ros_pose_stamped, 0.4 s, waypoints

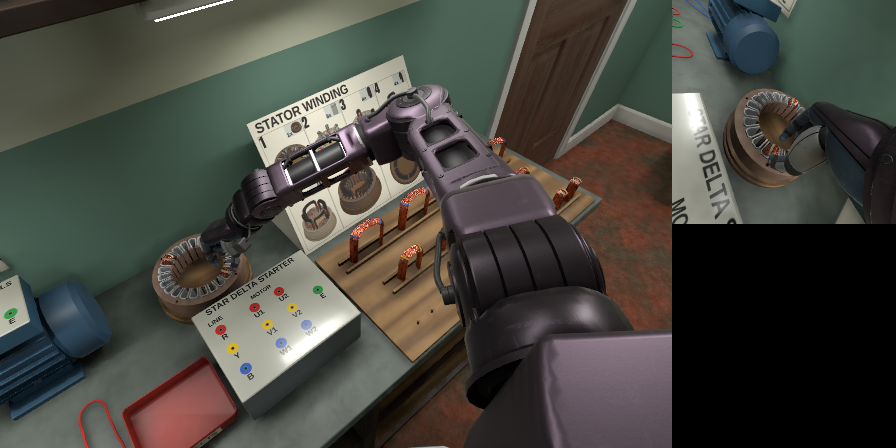R 434 -439 88, 6 14 -99, 95 -31 2, 12, tips 13 22 104, 13 57 105, 5 37 62, -9 34 55, -18 33 50. Base. Camera 210 4 674, 1 -67 -74, -100 3 -4
pose: {position: {x: 0.4340, y: -0.4395, z: 0.0877}, orientation: {x: -0.807, y: -0.585, z: -0.066, w: 0.038}}
gripper: {position: 0.0121}
thumb: {thumb_x: 0.0130, thumb_y: 0.0220, thumb_z: 0.1044}
index: {index_x: 0.0130, index_y: 0.0567, index_z: 0.1051}
middle: {middle_x: 0.0054, middle_y: 0.0367, middle_z: 0.0620}
ring: {ring_x: -0.0087, ring_y: 0.0336, ring_z: 0.0552}
little: {little_x: -0.0182, little_y: 0.0330, little_z: 0.0497}
base: {forward: 0.0000, left: 0.0000, turn_left: 0.000}

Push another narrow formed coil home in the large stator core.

pose: {position: {x: 0.4340, y: -0.4396, z: 0.0877}, orientation: {x: -0.807, y: -0.585, z: -0.066, w: 0.038}}
gripper: {position: 0.0061}
thumb: {thumb_x: 0.0129, thumb_y: 0.0266, thumb_z: 0.1041}
index: {index_x: 0.0133, index_y: 0.0527, index_z: 0.1049}
middle: {middle_x: 0.0054, middle_y: 0.0368, middle_z: 0.0622}
ring: {ring_x: -0.0088, ring_y: 0.0336, ring_z: 0.0552}
little: {little_x: -0.0181, little_y: 0.0325, little_z: 0.0490}
